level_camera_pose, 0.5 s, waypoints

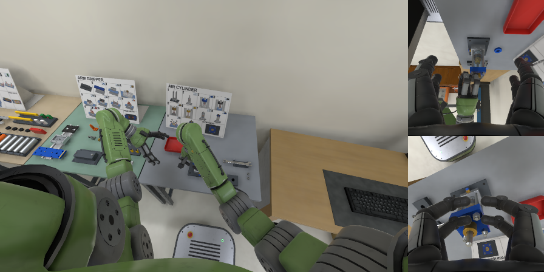R -53 684 324, 0 100 0, -87 0 49, 15, tips 18 -15 131, 18 15 131, -18 16 131, -18 -16 130. L -216 633 379, 64 76 -10, 15 0 99, 126, tips 18 74 147, 18 -74 147, -18 -74 147, -18 74 147. Base. Camera 835, 0 81 59, 100 0 0
R487671331500600500413500549015t500500500i500500500m500500500r500500500 L446658345564576490515500599126t500500500i500500500m500500500r500500500 B500500500

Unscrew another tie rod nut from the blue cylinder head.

R484671334500600500483500598015m500499500
